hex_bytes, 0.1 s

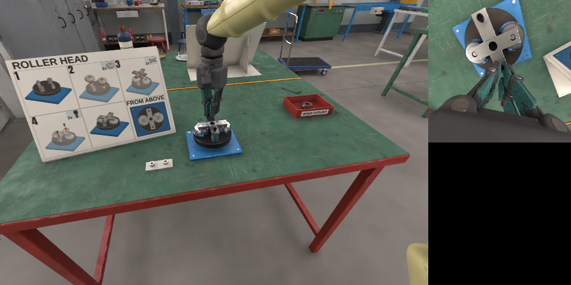R -8 341 587, -1 100 0, -89 -1 46, 8. Camera 1264, 0 64 77, 100 0 0

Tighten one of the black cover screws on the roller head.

8077D58077FF7FDACAFFF
